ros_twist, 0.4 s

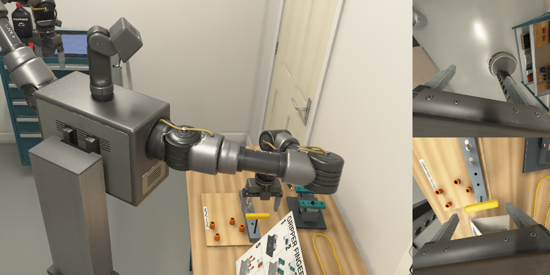R 326 -431 162, 0 0 -100, 56 -83 0, 106. L 346 530 445, 0 0 -100, 0 -100 0, 110. Base. Camera -740 -729 1201, 74 37 -57, 48 -87 6

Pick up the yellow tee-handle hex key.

right_twist: {linear: {x: -0.001, y: 0.001, z: -0.084}, angular: {x: 0.00, y: 0.00, z: 0.01}}
right_gripper: {position: 0.106}
left_twist: {linear: {x: 0.000, y: 0.000, z: 0.000}, angular: {x: 0.00, y: 0.00, z: 0.00}}
left_gripper: {position: 0.110}
cmd_vel: {linear: {x: 0.000, y: 0.000}, angular: {z: 0.000}}
